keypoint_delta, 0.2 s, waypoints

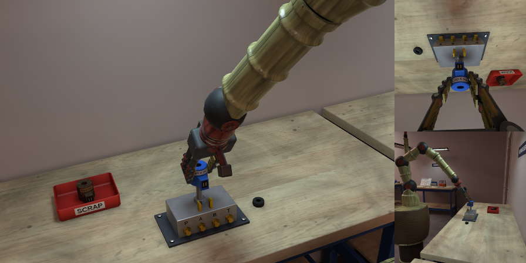R -26 559 874, -22 82 53, -93 -1 -37, 45. Camera 720, -2 46 89, 100 5 0

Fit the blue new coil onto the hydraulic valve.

R500505500489500495513501505
